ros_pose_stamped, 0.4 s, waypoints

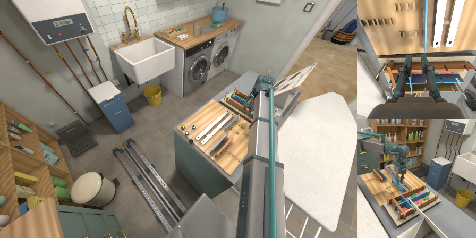R 732 337 962, 0 0 -100, 2 100 0, 20. Base. Camera 6 225 1613, 42 45 -79, 73 -68 0
pose: {position: {x: 0.7322, y: 0.3368, z: 0.9619}, orientation: {x: 0.009, y: 1.000, z: 0.001, w: 0.001}}
gripper: {position: 0.0200}
base: {forward: 0.0000, left: 0.0000, turn_left: 0.000}

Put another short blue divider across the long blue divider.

pose: {position: {x: 0.6372, y: 0.3630, z: 0.9287}, orientation: {x: 0.001, y: 1.000, z: 0.002, w: 0.000}}
